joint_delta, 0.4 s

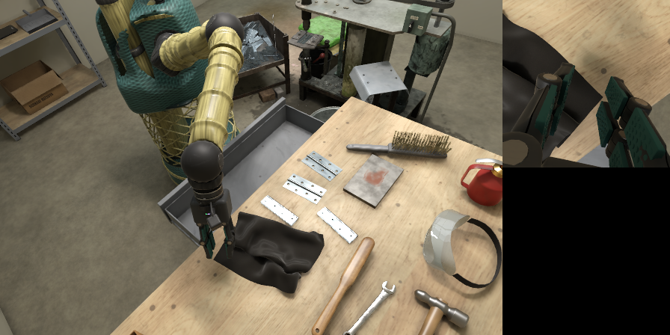R joints 130 37 -93 62 -126 63 -4, 319 -1142 977, -2 -38 -92, -100 8 -1, 37. Torso joints 409. Camera 469 -1481 1673, -7 63 -77, 99 -4 -13

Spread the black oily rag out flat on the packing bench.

R552529519481491502358500
